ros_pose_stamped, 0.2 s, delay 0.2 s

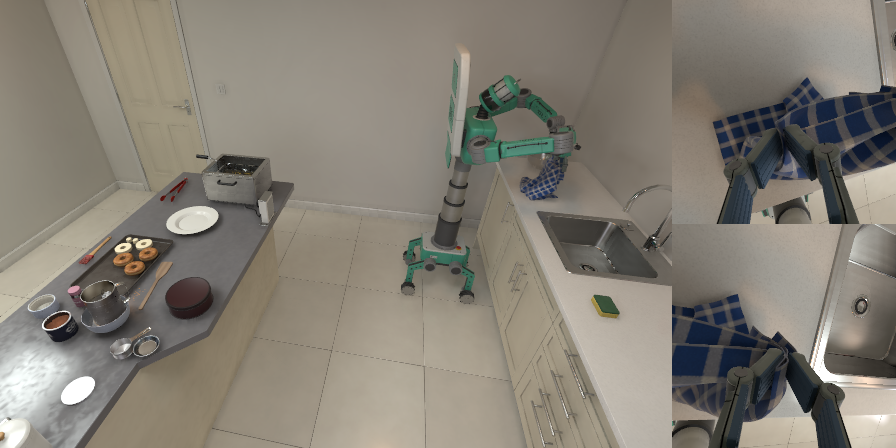R 538 -125 209, 23 -25 -94, 0 -97 26, 5. L 538 29 213, 24 -25 -94, 0 -97 25, 4. Base. Camera -424 -2171 1107, -15 80 -58, 98 19 1
right_pose: {position: {x: 0.5382, y: -0.1251, z: 0.2090}, orientation: {x: 0.985, y: 0.017, z: 0.116, w: 0.128}}
right_gripper: {position: 0.0049}
left_pose: {position: {x: 0.5379, y: 0.0292, z: 0.2130}, orientation: {x: 0.985, y: 0.015, z: 0.119, w: 0.126}}
left_gripper: {position: 0.0036}
base: {forward: 0.0000, left: 0.0000, turn_left: 0.000}

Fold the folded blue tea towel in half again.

right_pose: {position: {x: 0.6031, y: -0.1525, z: 0.1608}, orientation: {x: 0.977, y: 0.019, z: 0.101, w: 0.186}}
right_gripper: {position: 0.0000}
left_pose: {position: {x: 0.6044, y: 0.0016, z: 0.1646}, orientation: {x: 0.976, y: 0.018, z: 0.112, w: 0.184}}
left_gripper: {position: 0.0000}
